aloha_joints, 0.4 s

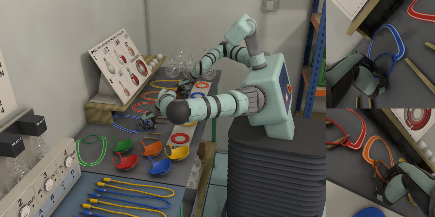R joints 92 64 -72 127 82 -104 125, 533 -141 806, 0 0 -100, 99 -11 0, 0, tips 14 35 90, 16 42 91, 6 38 53. L joints 98 80 -85 122 76 -83 115, 565 246 797, 0 0 -100, -97 -25 0, 0, tips 14 -31 90, 16 -44 91, 6 -38 53. Torso joints 105. Base. Camera -48 1399 1596, 37 -80 -47, -92 -40 -5
[1.716, 1.390, -1.492, 2.131, 1.329, -1.455, 2.008, 0.00, 0.014, -0.031, 0.090, 0.016, -0.044, 0.091, 0.006, -0.038, 0.053, 1.604, 1.126, -1.248, 2.216, 1.431, -1.809, 2.174, 0.00, 0.014, 0.035, 0.090, 0.016, 0.042, 0.091, 0.006, 0.038, 0.053, 0.105, 0.000, 0.000, 0.000]

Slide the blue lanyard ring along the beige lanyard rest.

[1.714, 1.388, -1.494, 2.129, 1.328, -1.456, 2.010, 0.00, 0.015, -0.037, 0.087, 0.017, -0.038, 0.088, 0.006, -0.038, 0.053, 1.591, 1.122, -1.255, 2.224, 1.412, -1.809, 2.185, 0.01, 0.015, 0.039, 0.087, 0.017, 0.038, 0.088, 0.006, 0.038, 0.053, 0.105, 0.000, 0.000, 0.000]
